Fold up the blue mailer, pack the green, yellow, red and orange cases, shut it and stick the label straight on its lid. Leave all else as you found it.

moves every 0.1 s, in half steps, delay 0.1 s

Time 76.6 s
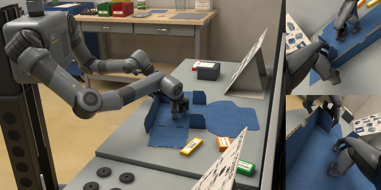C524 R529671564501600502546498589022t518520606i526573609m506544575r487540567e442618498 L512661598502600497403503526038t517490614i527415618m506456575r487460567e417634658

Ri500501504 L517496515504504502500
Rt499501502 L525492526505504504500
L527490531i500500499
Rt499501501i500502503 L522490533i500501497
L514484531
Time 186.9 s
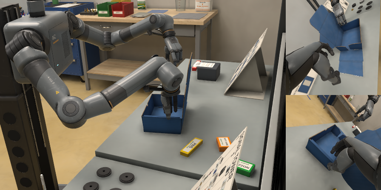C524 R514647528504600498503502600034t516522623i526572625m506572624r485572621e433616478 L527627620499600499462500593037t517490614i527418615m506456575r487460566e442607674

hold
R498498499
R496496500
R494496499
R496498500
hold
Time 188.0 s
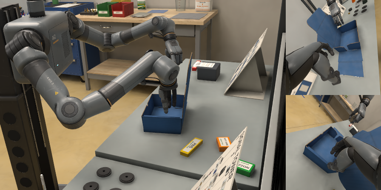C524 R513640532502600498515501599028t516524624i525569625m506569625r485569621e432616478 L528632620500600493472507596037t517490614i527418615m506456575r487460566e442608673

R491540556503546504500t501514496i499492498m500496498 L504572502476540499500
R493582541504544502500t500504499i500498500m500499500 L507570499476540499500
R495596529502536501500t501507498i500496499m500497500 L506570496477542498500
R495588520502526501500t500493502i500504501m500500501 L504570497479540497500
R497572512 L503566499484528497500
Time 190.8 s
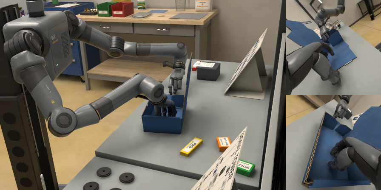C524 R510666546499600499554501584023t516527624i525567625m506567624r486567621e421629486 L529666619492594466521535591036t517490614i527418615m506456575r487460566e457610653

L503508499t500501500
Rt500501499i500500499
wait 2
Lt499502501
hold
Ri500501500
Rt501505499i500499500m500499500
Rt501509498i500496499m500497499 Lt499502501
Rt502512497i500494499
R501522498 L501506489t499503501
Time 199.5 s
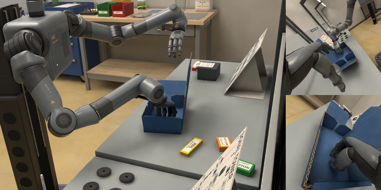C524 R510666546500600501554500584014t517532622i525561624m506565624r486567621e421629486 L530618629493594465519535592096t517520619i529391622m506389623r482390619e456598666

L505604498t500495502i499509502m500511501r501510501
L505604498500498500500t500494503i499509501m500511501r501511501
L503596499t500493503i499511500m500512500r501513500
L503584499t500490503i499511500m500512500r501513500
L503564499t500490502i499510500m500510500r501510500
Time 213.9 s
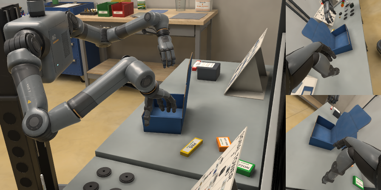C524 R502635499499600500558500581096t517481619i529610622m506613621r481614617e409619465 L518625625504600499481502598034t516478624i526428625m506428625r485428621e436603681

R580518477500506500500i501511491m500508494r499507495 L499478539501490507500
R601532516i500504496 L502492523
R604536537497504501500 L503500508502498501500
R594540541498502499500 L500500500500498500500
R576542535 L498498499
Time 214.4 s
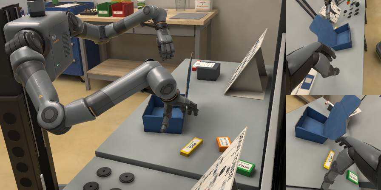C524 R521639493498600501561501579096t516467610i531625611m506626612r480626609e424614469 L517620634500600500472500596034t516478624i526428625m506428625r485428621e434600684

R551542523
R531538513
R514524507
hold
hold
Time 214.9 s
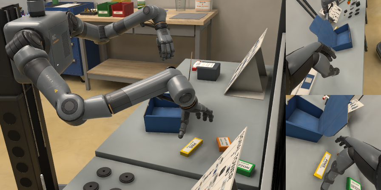C524 R534649498499600500561501579096t517467610i531625611m506626612r480626609e434613476 L517620634500600500471500596034t516478624i526428625m506428625r485428621e434600684

hold
hold
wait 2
L500498500
hold
hold
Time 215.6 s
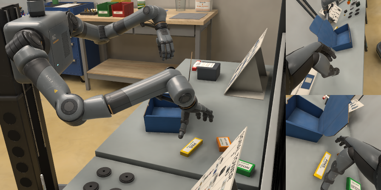C524 R534649499499600500561500579096t517467610i531625611m506626612r480626609e434613476 L517619634500600500471500596034t516478624i526428625m506428625r485428621e434600684

hold
R500530500
R499560502
R499572502
R500566500
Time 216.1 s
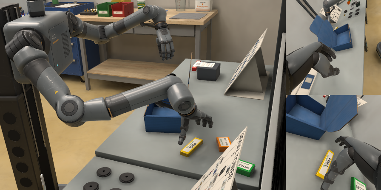C524 R534657499499600500561500579096t517467610i531625611m506626612r480626609e433614477 L517619634500600500471500596034t516478624i526428625m506428625r485428621e434599684

R500552500
R499534502
R499516502
hold
hold
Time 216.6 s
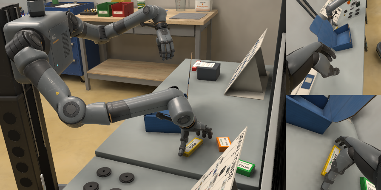C524 R534668499499600500561500579096t517467610i531625611m506626612r480626609e433617480 L517619634500600500471500596034t516478624i526428625m506428625r485428621e434599684

hold
hold
R498498499
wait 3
Rt500504504i499494504m500495504r501494504
Rt500506506
R500498500i499495504m500495504r501494504
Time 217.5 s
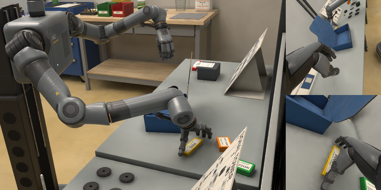C524 R534667499499600500561500579096t517470612i531622613m506624614r480623611e433617480 L517619634500600500471500596034t516478624i526428625m506428625r485428621e434599684

Rt500504502i500496503m500495504r501495504
Rt500503501i500496503m500495504r500496503
Ri499495503m500495503r500495503
Ri499496503m500494503r501495503
Ri500496503m500494503r501495503
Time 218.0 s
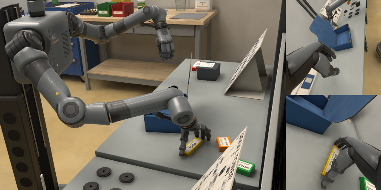C524 R534667499499600500561500579096t517476617i530615618m506616620r481615616e433617480 L517619634500600500471500596034t516478624i526428625m506428625r485428621e434599684

Rt500502500i500496503m500495503r500496503
Rt500504501i499494503m500496502r500496503
Rt500504502i499493504m500496503r500495503
Rt500504502i499494503m500496502r501494502
Rt500501500i500499500m500495501r501493501
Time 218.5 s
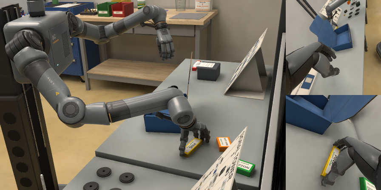C524 R534667499499600500561500579096t517479618i529609622m506609624r482607621e433617480 L517619634500600500471500596034t516478624i526428625m506428625r485428621e434599684

Rt500505502i500497501m500499500 L500500500
Rt500511504i499492503m500497501
Rt500519506i499488504m500495501
Rt500521505i499487504m500493501
Ri499486504
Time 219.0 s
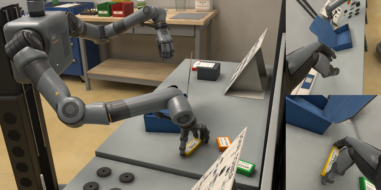C524 R533667499499600500562500579096t517482619i529610622m506609624r482602621e433617480 L517619634500600500471500596034t516478624i526428625m506428625r485428621e434599684

Rt500518504m500491501
Rt500516504i499483505m500489502
hold
hold
R500478500
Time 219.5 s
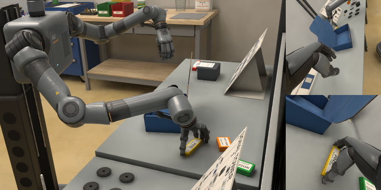C524 R534667499499600499562501579096t517483620i529610622m506609624r482602621e433617480 L517619634500600500471500596034t516478624i526428625m506428625r485428621e434600684

R500448500
R502416501
R501394503
R500386500500496500500
R500386500500492500500
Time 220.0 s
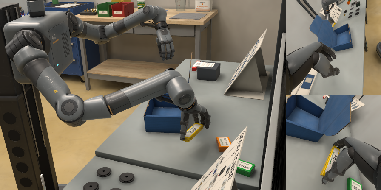C524 R534647499499600500561500579096t517483620i529610622m506609624r482602621e434613477 L517619634500600500471500596034t516478624i526428625m506428625r485428621e434599684

R500388500502490501500t500516503
R502386501502488501500
R500386500499488502500
R496388500500490500500
R476396504500490500500t500513502i499482505
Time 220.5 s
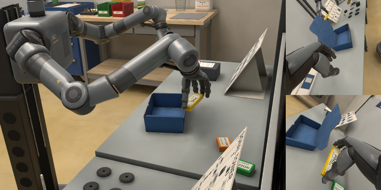C524 R534616499499600500553500585096t517484621i530611621m506610624r482602621e441602474 L517619634500600500471500596034t516478624i526428625m506428625r485428621e434599684

R452410508500488500500
R421442513500488500500
R400478518502490501500e447524459
R398504531501490503500e435526455
R408522547501488503500
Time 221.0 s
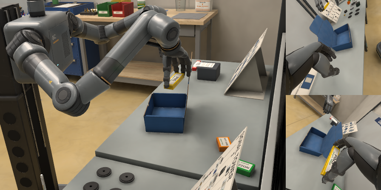C524 R515600503500600500544500590096t517484620i530611621m506610624r482602621e436599467 L517619634500600500471500596034t516478624i526428625m506428625r485428621e434600684

R440540569501488503500
R473554589501488503500
R493560597501488503500
R503562595502488501500
R506560594500488500500
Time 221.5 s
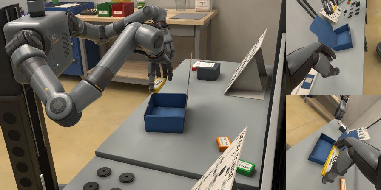C524 R505612524499600500534501594096t517483620i530610622m506610624r482602621e430608467 L517619634500600500471500596034t516478624i526428625m506428625r485428621e434600684

R503560595500490500500
R503558595501490498500
R504560593501490498500t500512503i498482505m500489502
R504568589501490498500
R504578580503492499500
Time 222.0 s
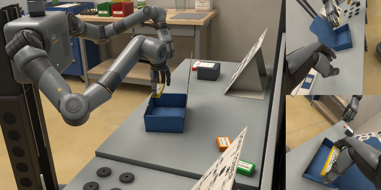C524 R506629550499600499524501597096t517482619i529609622m506609624r482602621e435614478 L517619634500600500471500596034t516478624i526428625m506428625r485428621e434599684

R502592556
R500602531
R499600511
R499592502
R498572499
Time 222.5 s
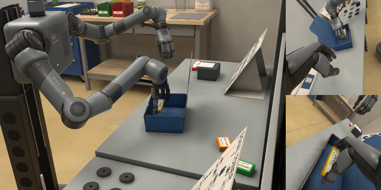C524 R506655560499600500521500598096t517482619i529609622m506608625r482602621e433621486 L517619634500600500471500596034t516478624i526428625m506428625r485428621e434599684

R499552497
R499532497
R501518498
R501508498
hold
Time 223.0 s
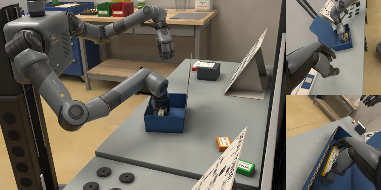C524 R506666560499600500521500598096t517482619i529609622m506608625r482602621e430624488 L517619634500600500471500596034t516478624i526428625m506428625r485428621e434600684

hold
R501504498t500507502i499492503m500495501
R504506497498502499500t501500500i500499500m500499500
Rt500499499i500501499m500501499r500501500
Rt499498499i500501499m500501499r500502500
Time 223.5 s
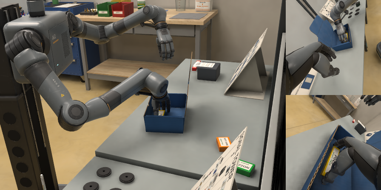C524 R507666560500600499522501597096t517480619i530610621m506609624r482602621e430624488 L517619634500600500471500596034t516478624i526428625m506428625r485428621e434600684

R500494500t499498499i500502499m500502499r500503500
R500480500t500498499i500502499m500503499r500503500
R500456500t500495497i501506496m500508495r499511495
R498438499t500497498i501505497m500507495
R500422500t500499499r499509495
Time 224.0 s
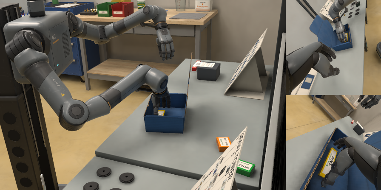C524 R507660560500600499522501597096t517476616i530614619m506615621r482611619e431623487 L517619634500600500471500596034t516478624i526428625m506428625r485428621e434600684

R502414501m500501499
R502410501r500502498
R501414498r500501499
R498446499
R500482500
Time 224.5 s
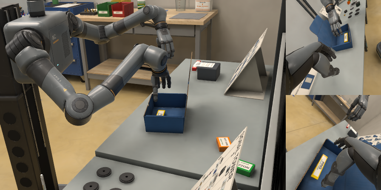C524 R507637560500600499522501597096t517477616i530617617m506618618r481617615e437617485 L517619634500600500471500596034t516478624i526428625m506428625r485428621e434600684

hold
hold
hold
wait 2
R498502499
hold
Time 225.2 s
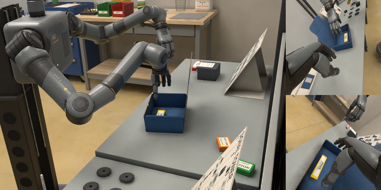C524 R507636560500600499522501597096t517477616i530617617m506618618r481617615e437616485 L517619634500600500471500596034t516478624i526428625m506428625r485428621e434600684

R500500500
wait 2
R497484483500504500500t500506503i499492504m500494503r501495503 L496506485500490500500t501506500i500495500m500494500r500495500
R495466464500512500500t500511506i499487507m500488506r501489506 L493512468500476500500t501508500i501492500m500492500r499492500
R492448443500518500500i499487506m500488505r501489506e483496472 L488518452500464500500
R493436428500522500500t500505503i499488504m500489503r501489503 L484522441500456500500i500497500
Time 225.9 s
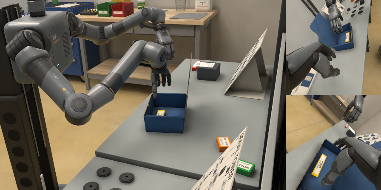C524 R506633556499600499526501596096t517482619i530611621m506612621r481612618e436616483 L517621631499600500463500593043t517483624i526424625m506423625r485424621e432601684

R491432422500524500500t500507502i499490501m500490501r501490501 L484524437501452498500r500499500
R490430424499524502500t500511502i499490501m500488501r501488500 L487524436501452498500
R492430425499524502500t500515502i500496500m500494500r501490500 L489522441500456500500
R492432425499524502500i500496500m500495500r500495500 L488520447498462499500
R491432427501524503500t500490497i500497500m500496500r500497500 L491516458499470497500
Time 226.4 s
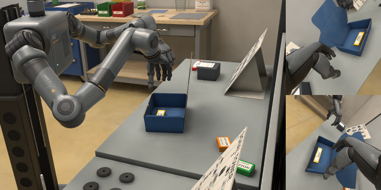C524 R504614536500600499547501588081t517496624i528594625m506595625r483594621e431612472 L513627614499600500428499569049t517486624i526421625m506420625r484420621e429606683

R491432427500524500500t500489498 L494510471500478500500
R491432427500524500500t500497499 L496504485
R493432428499524502500t500507501 L498502495500498500500
R493436432499522502500
R494444439500520500500t500505500e486458464
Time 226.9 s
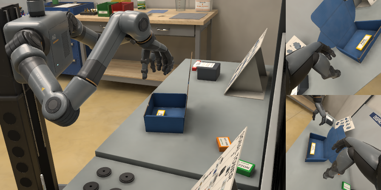C524 R502596515499600500566500575079t517496624i528591625m506591625r483591621e428605464 L512629607500600500417500556049t517486624i526421625m506420625r484420621e430609680

R494456453500516500500t500504500e485460466
R497468465500510500500t500504500
R500484482500506500500t500505501i500497500m500498500
Rt500501500i500499500m500500499 L501500503
Rt500505500i500498500m500498500
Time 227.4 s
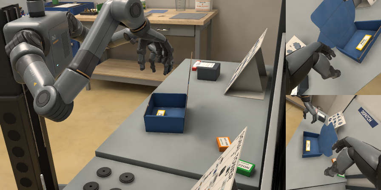C524 R500585504499600501575500566072t517503624i528590625m506591625r483591621e425598458 L512629607500600500417500556049t517486624i526421625m506420625r484420621e430609680

Rt500511500i500495500m500497500
Rt500499500i500500499m500500501
Rt500495499i500503499m500502500 B500500505
Ri500504500 B500500515
B500500527
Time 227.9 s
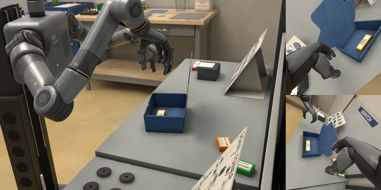C524 R501585504499600500575500566067t517506624i527589624m506590625r483591621e426598458 L512629608500600500417500556049t517486624i526421625m506420625r484420621e429609681

R500500504 B500500538
L500500504 B500500547
R500498504 L498500504 B500500555
B500500562
B500500568
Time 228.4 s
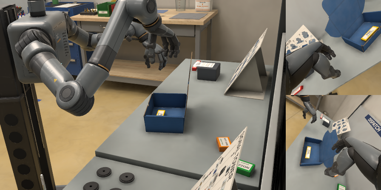C524 R509585524499600500564500576072t517502623i528590625m506591625r483591621e442598467 L505630628500600500410500543049t517486624i526421625m506420625r484420621e413609688

L499500502500498500500 B500500573
R499500502 B500500577
R499500502500498500500 B500500579
B500500580
B500500579
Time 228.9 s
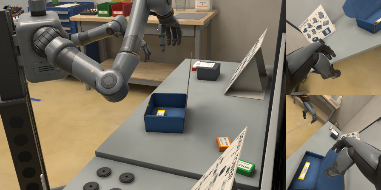C524 R518585563499600500540500592072t517502623i528590625m506591625r483591621e469598490 L485630662500600500401500515049t517486624i526421625m506420625r484420621e379609693

B500500576
B500500572
B500500567
B500500560
R501500498 B500500552
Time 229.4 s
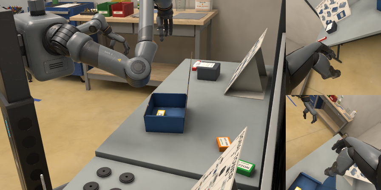C524 R515585603499600500513501599072t517502623i528591625m506591625r483591621e489598519 L455630689500600500401500487049t517486624i526421625m506420625r484420621e345609690

L501498498 B500500543
R502500496 B500500533
B500500523
L504500497 B500500513
R502500496500502500500 L504500497500502500500 B504500504
